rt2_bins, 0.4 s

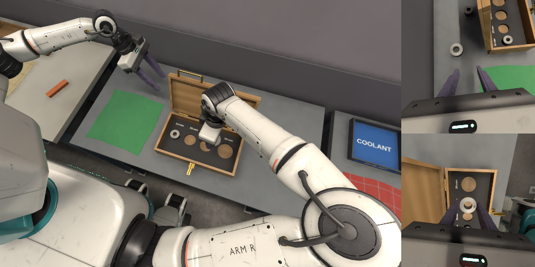R 382 -249 109, 0 -1 -100, -99 12 0, 52. L 553 30 102, 1 -45 -89, -100 -4 1, 54. Base. Camera 163 -284 725, 34 13 -93, 32 -95 -1

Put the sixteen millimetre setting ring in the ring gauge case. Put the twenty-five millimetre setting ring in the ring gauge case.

0 128 143 113 128 128 128 175 154 105 121 125 128 126 147 128 128 128
